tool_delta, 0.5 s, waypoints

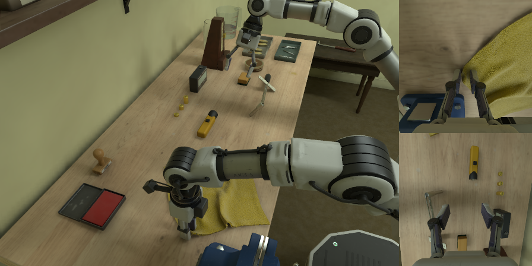R 125 529 951, -29 93 -25, -93 -21 30, 67. L -40 668 419, 0 100 0, 43 0 90, 20. Camera 687, -1 65 76, 100 2 0

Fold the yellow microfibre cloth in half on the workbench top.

R500500500 L500502496500500500486
